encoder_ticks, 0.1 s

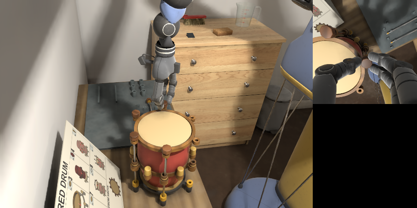R joints 117 20 -121 110 -62 17 -58, 702 -30 275, 0 0 -100, -57 -82 0, 15, tips 0 -19 176, 15 16 177, -15 22 179. Torso joints 738. Base. Camera 889 672 782, -19 -79 -58, -98 21 3
3381,2274,674,3302,1340,2239,1390,15,0,-19,176,15,16,177,-15,22,179,738,0,0,2048

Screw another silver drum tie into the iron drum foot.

3358,2285,705,3296,1308,2229,1658,1,0,-9,172,15,10,176,-15,9,174,738,0,0,2048
